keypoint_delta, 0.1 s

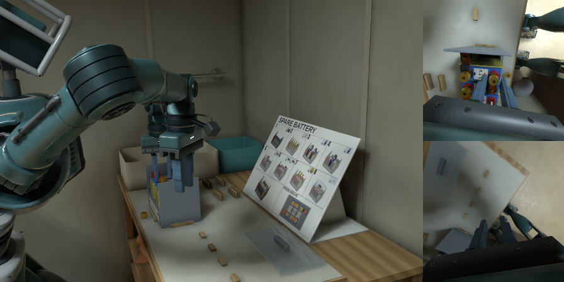R -74 289 813, -2 100 0, -43 -1 -90, 28. L -159 357 1095, -1 100 0, -98 0 -19, 28. Base. Camera 1289, -1 23 97, 100 5 0

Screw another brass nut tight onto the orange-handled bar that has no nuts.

R500500500 L500500500527500506472500495 B500500500
